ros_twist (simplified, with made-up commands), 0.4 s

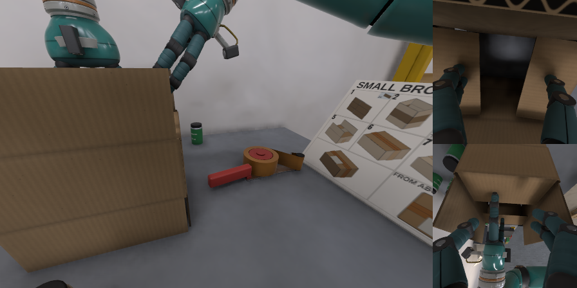R 484 96 1059, -17 63 -76, -94 -34 -7, 86, tips 0 -52 145, 12 52 147, -12 51 147. L 476 204 990, -1 0 -100, 31 -95 0, 126, tips 0 76 145, 12 -72 147, -12 -71 147. Base. Head 0 26. Camera 200 0 1070, 90 0 -44, 0 -100 0

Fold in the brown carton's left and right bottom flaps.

right_twist: {linear: {x: -0.048, y: -0.046, z: 0.171}, angular: {x: 0.39, y: -0.91, z: 0.16}}
right_gripper: {position: 0.086}
right_thumb: {thumb_x: 0.000, thumb_y: 0.000, thumb_z: 0.000}
right_index: {index_x: 0.000, index_y: -0.002, index_z: 0.000}
right_middle: {middle_x: 0.000, middle_y: 0.000, middle_z: 0.000}
left_twist: {linear: {x: 0.000, y: 0.000, z: 0.000}, angular: {x: 0.00, y: 0.00, z: 0.00}}
left_gripper: {position: 0.126}
left_thumb: {thumb_x: 0.000, thumb_y: 0.000, thumb_z: 0.000}
left_index: {index_x: 0.000, index_y: -0.003, index_z: 0.001}
left_middle: {middle_x: 0.000, middle_y: -0.003, middle_z: 0.000}
cmd_vel: {linear: {x: 0.000, y: 0.000}, angular: {z: 0.000}}
head: {pan: 0.00, tilt: 0.00}
